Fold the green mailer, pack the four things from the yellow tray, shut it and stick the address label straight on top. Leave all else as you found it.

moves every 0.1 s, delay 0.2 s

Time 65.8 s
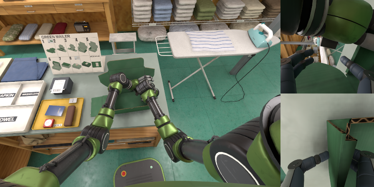C558 R511713368487598515403490480004t500498627i512519630m488518630e537657277 L513681383592524530477597492073t500549642i512459643m488459643e449646283

Lt500510498
Lt500504499
Lt500500499
Rt500508494i500491496m500492497 Lt500496500
Rt500503498i500497499m500497499 Lt500494501
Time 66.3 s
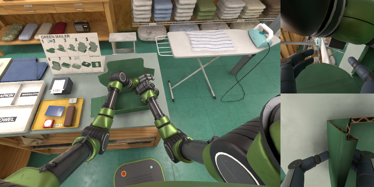C558 R511712367487598515403490479004t500498627i512519630m488518630e538657276 L513679382593523530478597493084t500560641i512459643m488459643e449646282

Rt500499500i500501500m500501500 Lt500492501
Rt500498500i500502500m500502500 Lt500491501
Rt500497500i500503500m500503500 Lt500490500
Rt500496500i500504500m500504500 Lt500492500
Rt500480500i500511500m500511500
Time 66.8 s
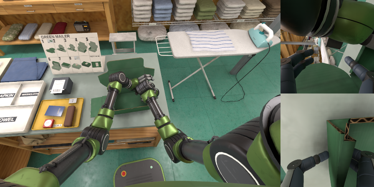C558 R512712367487598515403490479008t500496628i512521631m488520631e538657276 L512680382593523529478597493074t500551642i512459643m488459643e448646281

Rt500482501 Lt500497500
Rt500483501i500505500m500506500
Ri500499500m500499500
Ri500495500m500495500
hold
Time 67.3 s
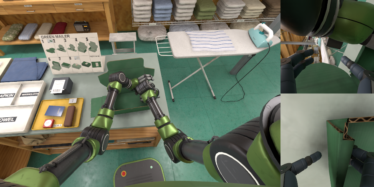C558 R512712367487598515403490479037t500477629i512531631m488530631e538657276 L512680382593523530478597493066t500543642i512459643m488459643e448646281

hold
Rm500499500
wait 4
R500498498
R501498496
R501498496
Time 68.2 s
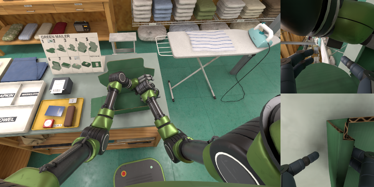C558 R512712367487598515403490479036t500473629i512526631m488526631e538657276 L512680382593523530478597493066t500542642i512459643m488459643e448646281

R501498496
hold
hold
hold
L497502500500501500500
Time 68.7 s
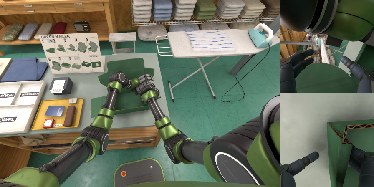C558 R512712366487598515403490479036t500473629i512526631m488526631e538657275 L512680382593523530478597493066t500542642i512459643m488459643e448646281

L495506501500503500500
L494513501
L496519501
R501500500 L498521500
R503500500 L499520499
R505500501 L499517498t500508501
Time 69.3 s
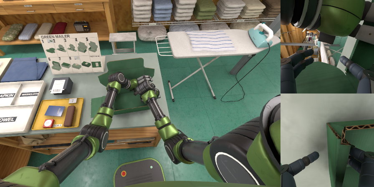C558 R512712366487598515403490479036t500473629i512526631m488526631e538657275 L511684383594522527479597494061t500538641i512459643m488459643e448645283

R505500501 L500514499500500500500t500514502
R504500502 Lt500519502
R502500501 L501509499t500524502
R498500500 L500502499t500527502
R494500499 L500494499t500530502
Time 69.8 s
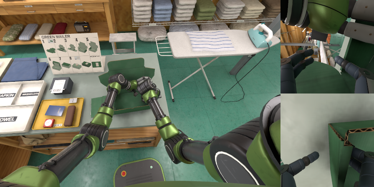C558 R514712367487598515403490479036t500473629i512526631m488526631e539657277 L510686384594523527478597494050t500527639i512459643m488459643e448645286

L500485498t500532501
L500479498t500530500
L500483498t500525498
hold
Lt500508499
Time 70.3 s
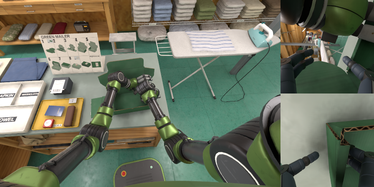C558 R512712366487598515403490479036t500473629i512526631m488526631e538657276 L510681383593523527478597493075t500551642i512459643m488459643e448645284

Lt500501500
Lt500497500
Lt500494500
Lt500491500
R500498499t500492503i500508503m500508503 L500495499t500480491i500509489m500508489
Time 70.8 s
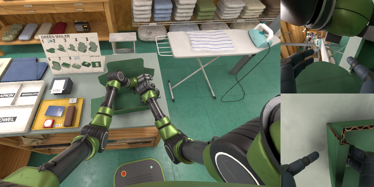C558 R512712366487598515403490479036t500473629i512526631m488526631e538657275 L510679382594523527478597494080t500556641i512459643m488459643e448645283

R500494499t500485512i500515512m500515512 L500489499t500478489i500512488m500512488
R500490499 L486482495t500487496i500501499m500501499
R500486499i500508507 L462479488t500490497i500503499m500503499
R500480499 L438480482500500502500t500496497i500502497m500502497
R499472499 L424486478499501505500t500498496i500503494m500502494
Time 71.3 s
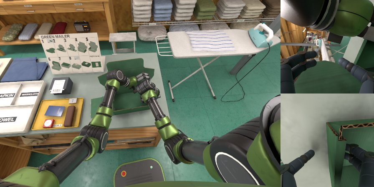C558 R512710366486598515403490479064t500459640i512540642m488540642e538657275 L508676382594523527478597494050t500534633i512466636m488466636e447646282

R499465499 L419491475498501508500t500500497i500501496m500501496
R499462499 L418495473497502511500t500497498i500498501m500498501
R500462499 L418498472497502513500t500499500i500501500m500502500
R500463499 L419499473496502515500m500502499
R498466500498499507500 L420501473496502517500
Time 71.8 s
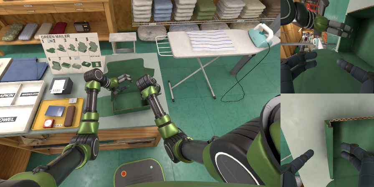C558 R512698366486598515403490479066t500458641i512541642m488541643e538657276 L478672373591532526469595492043t500529629i512469632m488469632e438650275

R493470502496498519500 L420503474495502519500t500501500
R492475503493496533500 L420506474495503523500
R494478502491493544500 L421509474496503527500
R494481502490495546500 L429510477496503529500
R490485502488501540500 L442511480495502526500
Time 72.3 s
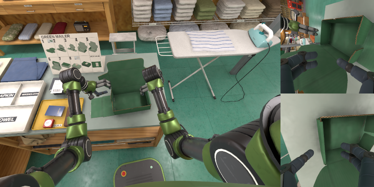C558 R510685367464593510408467478066t500458641i512541642m488541643e539656280 L445674363580556521446583488042t500530630i512470631m488471630e431651272

R485488502485506532500 L454511485494502523500
R481491502483509527500 L459512487494502521500
R483495502486508521500 L461522488493503523500
R489502501491505513500 L462538486492503526500
R496509500 L470556486492502525500
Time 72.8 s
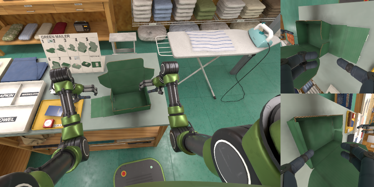C558 R503680368423564498436423492066t500458641i512541642m488541643e544655284 L422679356558580515421559485042t500530630i512470631m488471630e428651272

R499514499 L482571490494502519500
R500518498 L493566493
R500520498 L500544496
R500520498 L501521498
R500518499
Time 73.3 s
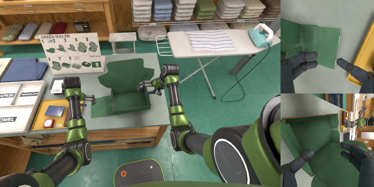C558 R501684368418558497443418498066t500458641i512541642m488541643e545655285 L412702352535593505408536484042t500530630i512470631m488471630e430653269

R500514498t500496501
R499508499t500491502 L500501500500500501500
R498504499499500501500t500487502
Rt500484502 L500500501
Rt500482502
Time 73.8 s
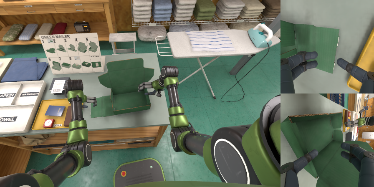C558 R501688369419559498441419497056t500469640i512541642m488541643e544655285 L412705353534594506407534484042t500530630i512470631m488471630e430653269

Rt500480502
Rt500479502
Rt500478502
Rt500478501
Rt500477500
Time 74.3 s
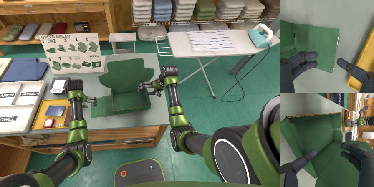C558 R501687369419559498441419498060t500465641i512541642m488541643e545655286 L412705353534594506407534484042t500530630i512470631m488471630e431653269

Rt500477500 L500500501
Rt500476500 L501500502
Rt500476499
Rt500475499 L501499501
Rt500475499
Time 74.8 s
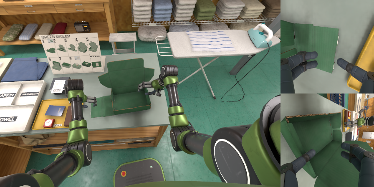C558 R501686369419559498441419498063t500461642i512541642m488541643e545655286 L412706353534594506407534484042t500530630i512470631m488471630e431653269

Rt500475499
hold
Rt500474498 L501501500500500499500
R503509499 L501508500501500496500
R505509499t500474498 L501515500501500493500
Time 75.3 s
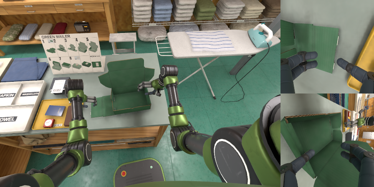C558 R501686369420559498441420498064t500460642i512541642m488541643e545655286 L412705353534594506407534484042t500530630i512470631m488471630e431653270

R507510499t500474498 L501518500502500491500
R507510499 L501517500502499491500
R506510499 L501511500
hold
L501502500500500499500
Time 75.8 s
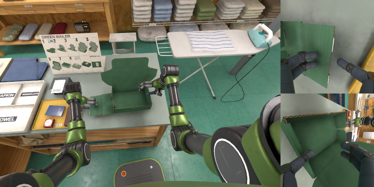C558 R503686370420560498440420497066t500458641i512541642m488541643e545655286 L413711353543590508411544485042t500530630i512470631m488471630e429653269

hold
Rt500474498
Li500501499
hold
hold
hold
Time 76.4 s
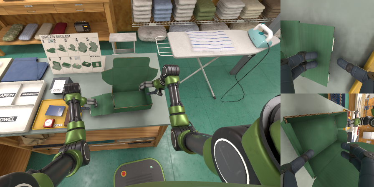C558 R503686370420560498441420497066t500458641i512541642m488541643e545655287 L413712353545589508412545484042t500530630i512471630m488471630e429653269

hold
L509500502i500500501
L516500503m500500501
R501510498 L521499504
L520496503
R499510498t500473498 L516489503500500499500
R497510498 L512481502500500498500
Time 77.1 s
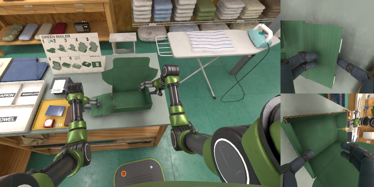C558 R503686370420560498440420497066t500458641i512541642m488541643e545655287 L417712354545589508412545485042t500530630i512471631m488471631e430653269

R496510497 L507475502501500496500
R495510497 L506471501501500495500
R496511497t500475498 L509465502501500492500
Rt500476498 L516459503502500490500
Rt500477498 L525454505502501489500
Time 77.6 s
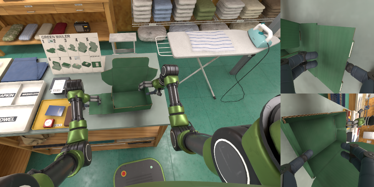C558 R502686370420560498440420497069t500456642i512541642m488541643e545655287 L421703355548587509414549485042t500531630i512471631m488471631e431653269

R498512497t500478498 L533453507502501490500
R498511497 L542456508503501493500
Rt500485499 L549463509504500495500
Rt500488500 L553472509504500497500
Rt500492500 L556482509504501498500
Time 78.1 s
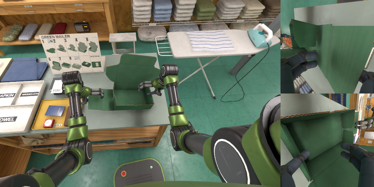C558 R502686370421561498439421497077t500447641i512541642m488541643e544655286 L433685357559580512421560487042t500531630i512471631m488471631e431652271

Rt500494501 L558492510502501498500t500498500
Rt500498501 L554499508502501497500
Rt500508501 L539500500511502488500
Rt500514500 L522499489520503477500
Rt500513500 L503501485522504467500
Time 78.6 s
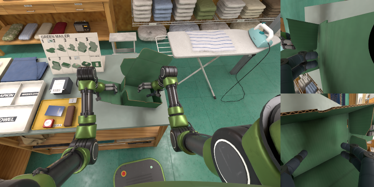C558 R501689368420559497441419498082t500442642i512541642m488541643e544655284 L455679359561578514423563490042t500530630i512471631m488471631e437652271

Rt500509499 L490505487517505462500t500501500
L482514492511505468500
Rt500502500 L479523496506503478500
L480529497503501491500
L485530497500499503500
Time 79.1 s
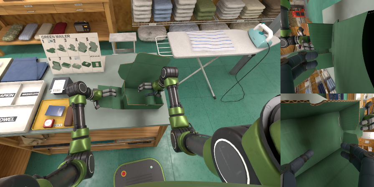C558 R501688368418558497442418498067t500458641i512541642m488541643e545655285 L456682356589539523458590512042t500531630i512471631m488471631e434657258

L493524497497496518500
L502517499495494531500
L507511500493492540500
L508508502493491544500
L507508503493490545500
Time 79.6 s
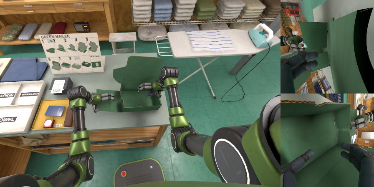C558 R501688368418558497442418498066t500458642i512541642m488541643e545655284 L452692356580555525442581507042t500531630i512471631m488471631e434657256

L506507504494490543500
L504505502496493531500
L502502500498496518500
hold
hold
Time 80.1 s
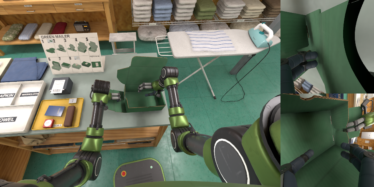C558 R501688368418558497442418498066t500458642i512541642m488541643e544655284 L453696357535590525408538492043t500531630i512471631m488471631e441656259

Li500501499m500500499
hold
hold
hold
L499499498
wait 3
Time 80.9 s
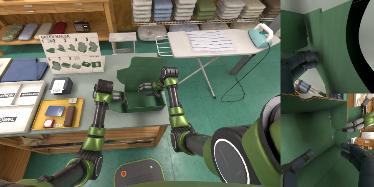C558 R501688368418558497442418498066t500458642i512541642m488541643e545655284 L453696357532591525407535491043t500531630i512470631m488471630e442656260

hold
R502507498505497492500t500505493i500495493m500495493
R503514497510493483500 Li500502500
R504520495514490476500t500505493i500496493m500496493
R505522496514489474500t500505494i500496494m500496494
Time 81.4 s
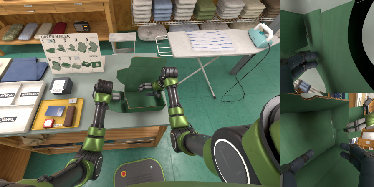C558 R501691368423563497437423493058t500462637i512536638m488536638e544656283 L453696357532591525407535491043t500531630i512471630m488471630e442656259

R505526496511493477500t500504499i500497499m500497499
R504528498507497482500t500502497i500498497m500498497
R503527499504500487500t500504498i500497499m500497499
R501522500503500491500t500500498i500500498m500500498
R501519499t500502499i500498499m500498499
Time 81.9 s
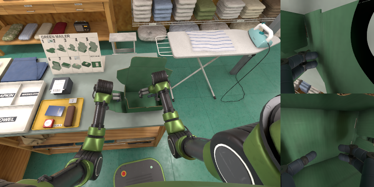C558 R504701367443582501420445478049t500467632i512532633m488532633e542657280 L453696357532591525407535491042t500531630i512471631m488471630e442656260

R500516499t500498499i500501499m500501499
R500514499500501499500 Li500501499
R500512499
Li500499500
Rt500497501 Lt500499500
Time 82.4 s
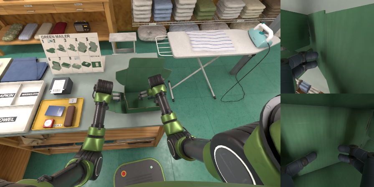C558 R504708367449586502416451477047t500469629i512532631m488532631e541657279 L453696357532591525407535491042t500531630i512472630m488471630e442656260

R500502499
Rt500497501
hold
Rt500496502 Lt500499499
R499502499
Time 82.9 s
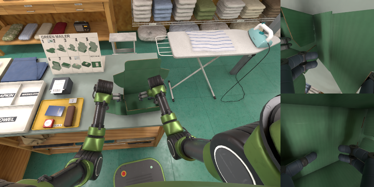C558 R504709367449586502416451477047t500468629i512532631m488532631e541657279 L453696357532591525407535491042t500531630i512471630m488471630e442656260

R499506499t500495502
R499509499t500495502 L499495498498500496500t500498499
R499510499t500495502 L496488495495500490500
R500509499t500495502 L494479492491501482500
L494472489488501475500
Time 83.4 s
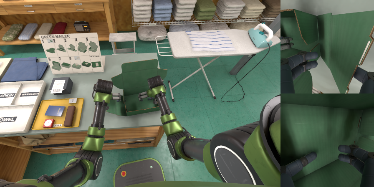C558 R504711367449586503416451477048t500468629i512532631m488532631e541657279 L453695357534591525407537491042t500531629i512471630m488471630e442656260

Rt500493503 L505467492490502475500
Rt500492504 L524465499497502482500
Rt500491504 L542469505503502490500
Rt500490505 L553476509505501495500t500499500
Rt500489505 L556486510
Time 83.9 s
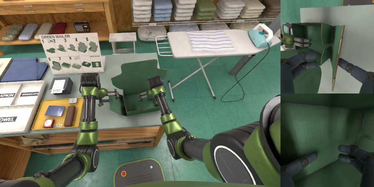C558 R505712368450587503415452477046t500470628i512532631m488532631e541657279 L456684354559580515421560487042t500530629i512471630m488471630e439655266

L555495510499500499500
Rt500488505 L546500505504501493500
L531500496514503483500
Rt500487505 L512501488521504473500
R498506498t500486505 L497502487519506465500
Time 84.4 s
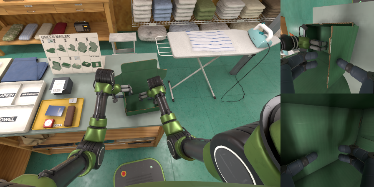C558 R504711368450587503415452477046t500470629i512532631m488532631e540657279 L477679358563575518425565491041t500529629i512471630m488471630e444653269

Rt500485505 L486509490513505466500
L481519494508504473500t500501501
Rt500486504 L481528496
Rt500485504 L484532497501500496500
L490530498498498510500t500502501
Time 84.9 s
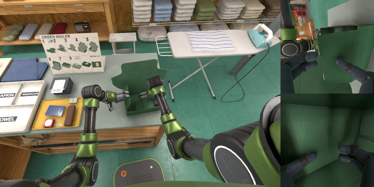C558 R504711368450587503415452477048t500468630i512532631m488532631e541657280 L476682355589539525457590511040t500528629i512470631m488471630e439658255

L498527498495495525500t500503502i500513497
Rt500484504 L505522499493493536500t500505503i500522495
L509520500491491542500t500508504i500528494
L510519502491491544500t500511505i500532492
L509519503491490545500t500512506i500535490
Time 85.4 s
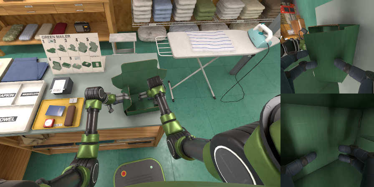C558 R504711369450587503415452477049t500467630i512532631m488532631e541657281 L473690355571565528432573503046t500524626i512450635m488471630e441658256

Rt500484505 L507509505494492537500t500506502i500511496
L503503503496494525500t500499499i500501500
Lt500496499i500496503m500500501
Lt500496499i500494504
Li500492504
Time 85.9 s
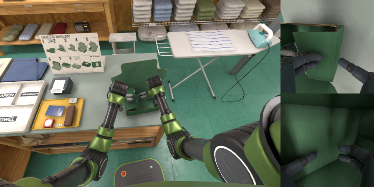C558 R504711368450587503415452477048t500468630i512532631m488532631e540657280 L474696355534590526408537491040t500533630i512481625m488471630e447656262

Rt500483504 Li500491505
L501502501500499502500i500489506
Rt500483504 L503506500497497513500i500489506
Rt500482504 L504512500495494525500i500490505
L502519500495494528500
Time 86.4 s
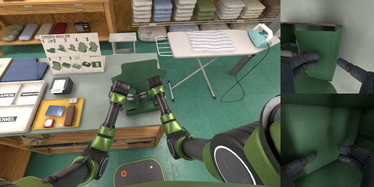C558 R504711368450587503415452477048t500467630i512532631m488532631e541657280 L474696355531592526407534490040t500530630i512474629m488471631e448655263

L499524500496495524500
L496529500498497515500i500498501
L494532499
L495524500i500502500
L497514500i500503499
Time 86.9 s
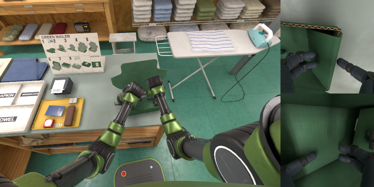C558 R504711368450587503415452477048t500467630i512532631m488532631e540657280 L473704355501598521402505482044t500530630i512466632m488471631e454653268

Rt500481504 Li500504498m500501500
Li500504498
Li500504499
Li500505499
L498502500499500499500t500495500i500499500m500505500
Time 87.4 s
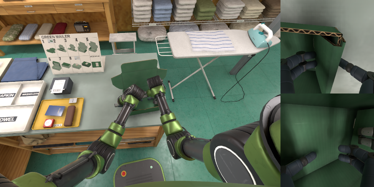C558 R504711368450587503415452477049t500467630i512532631m488532631e541657280 L472709355500598521402504482043t500530630i512468631m488471631e454653268

L495506499497500497500i500499500
L494508499497500496500t500494500m500501500
Rt500480504 Lt500495499
L498504500499500498500t500495499
Lt500495500
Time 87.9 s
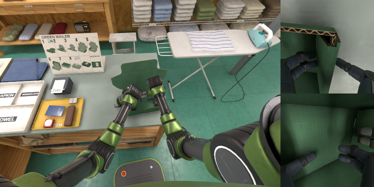C558 R504711368450587503415452477049t500467630i512532631m488532631e541657280 L471711355503598519402506482037t500525630i512468631m488472631e454653268

L500501500500501496500t500495500m500501500
L500501500502502489500t500495500
L499501500503504482500t500495500
L499501500504504478500t500495500
L499500500504504480500t500495500m500501499
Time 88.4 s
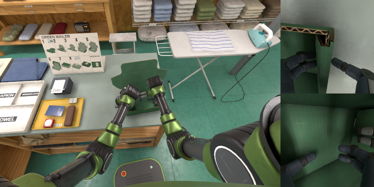C558 R504711368450587503415452477049t500467630i512532631m488532631e540657280 L471711355510598520402513483031t500517629i512468631m488471631e452653267

Rt500480504 Lt500495500m500501499
L500500500500500501500t500498499i500502500m500503499
Rt500480504 L501501500497497518500t500494495i500508498m500509497
L502500500495496524500t500489492i500513496m500514495
L501500500497496519500t500488491i500512496m500513495
